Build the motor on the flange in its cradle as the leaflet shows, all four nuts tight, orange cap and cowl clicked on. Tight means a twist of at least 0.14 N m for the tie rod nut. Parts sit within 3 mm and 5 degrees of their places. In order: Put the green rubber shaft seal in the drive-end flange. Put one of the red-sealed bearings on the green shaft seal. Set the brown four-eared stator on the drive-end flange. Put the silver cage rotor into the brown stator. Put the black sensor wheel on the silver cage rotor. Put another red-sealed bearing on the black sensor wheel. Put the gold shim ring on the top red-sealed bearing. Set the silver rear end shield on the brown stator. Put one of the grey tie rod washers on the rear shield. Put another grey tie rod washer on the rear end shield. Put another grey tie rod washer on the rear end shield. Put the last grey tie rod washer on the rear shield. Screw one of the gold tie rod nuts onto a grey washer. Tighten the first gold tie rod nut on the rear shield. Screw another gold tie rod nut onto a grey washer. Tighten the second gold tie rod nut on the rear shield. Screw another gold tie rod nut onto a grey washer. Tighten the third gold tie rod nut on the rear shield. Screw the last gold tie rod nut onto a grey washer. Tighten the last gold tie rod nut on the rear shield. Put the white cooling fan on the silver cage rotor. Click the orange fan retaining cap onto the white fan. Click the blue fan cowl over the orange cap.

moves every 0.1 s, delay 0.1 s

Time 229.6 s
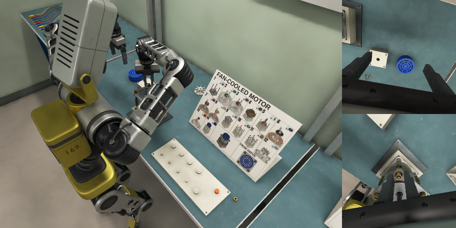C547 R473675461500600500595500530021e506614397 L432664500500600500437501578110e363628498

R500501500500444500500
R500500500500443500500
R500500500500443500500
R499500500500444500500e502506501
R500500500500444500500
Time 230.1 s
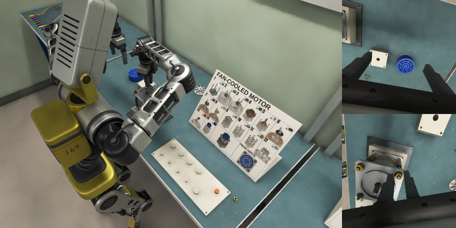C547 R473676461500600500522500598021e508619398 L432664500500600500437501578110e363628498

R500500500500443500500
R500500500500443500500
R500500500500444500500
R500500500500444500500
R500500500500445500500
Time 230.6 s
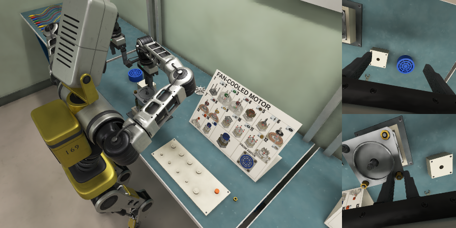C547 R473676461500600500427500568021e510623399 L432664500500600500437501578110e363628498

R500500500500455500500
R500500500500467500500
R500500500500482500500
hold
hold
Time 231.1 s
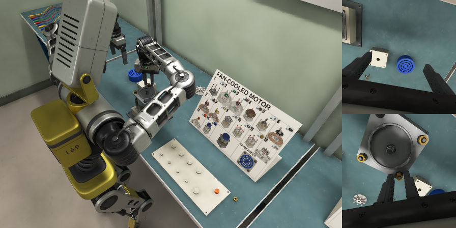C547 R473676461500600500401500513021e510625399 L432664500500600500437501578110e363628498

R500500500500501500479
hold
hold
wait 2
R501500500500501499500
R501500500500506499500
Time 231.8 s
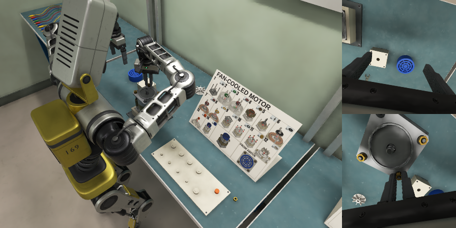C547 R472676461500600500401500514012e510625399 L432664500500600500437501578110e363628498

R501500500500525500500
R501501500500545500500e499492498
R501501500500555500500
R501501500500557500500
R501501500500557500500
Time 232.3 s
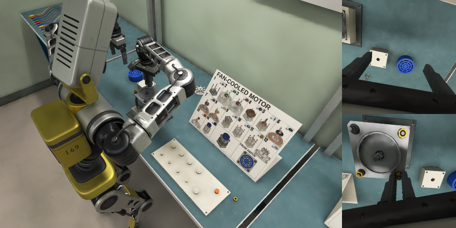C547 R472676461500600500430500572012e509622398 L432664500500600500437501578110e363628498

R501501500500557500500
R501501500500557500500
R501501500500557500500
R501501500500557500500e496487498
R501501500500557500500
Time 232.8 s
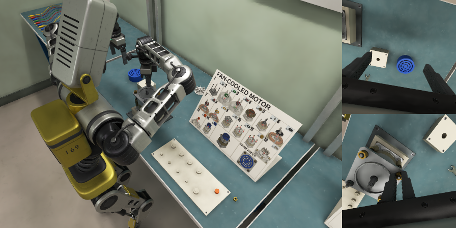C547 R472676461500600500527500596012e508618398 L432664500500600500437501578110e363628498

R501501500499557500500
R501501500499557500500
R501501500500557500500
R501501500500557499500
R501501500500557499500
